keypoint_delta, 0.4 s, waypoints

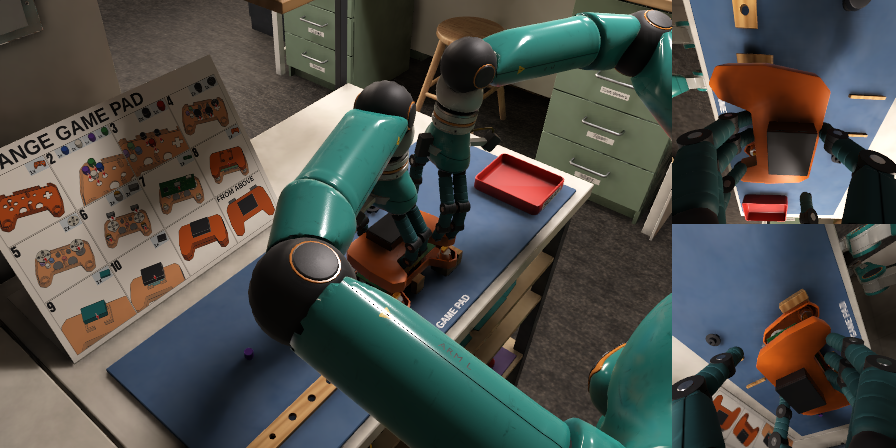R 140 608 730, -13 99 -5, 34 0 -94, 91, tips 0 -54 145, 12 54 147, -12 54 147. L 72 621 667, 7 99 8, -75 0 66, 65, tips 0 45 145, 12 -38 146, -12 -38 147. Base. Camera 720, 0 66 75, 100 0 0

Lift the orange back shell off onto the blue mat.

R505496505498500504502500496t500500500i500500500m500500500 L425490470512500491487500512t500468493i500525494m500525494 B500500500
